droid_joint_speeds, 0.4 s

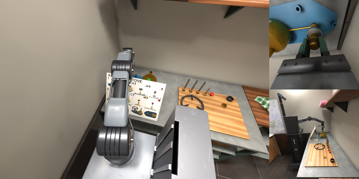R joints 77 71 45 0 64 -166, 201 -609 143, -1 0 -100, 100 -1 -1, 30. Torso joints 594. Base. Head -75 52. Camera -41 94 835, 16 -59 -79, -97 -26 0

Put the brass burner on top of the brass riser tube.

[0.00, 0.03, -0.02, 0.00, 0.00, 0.00, 0.73, 0.000, 0.000, 0.000, 0.000, 0.00, 0.00]
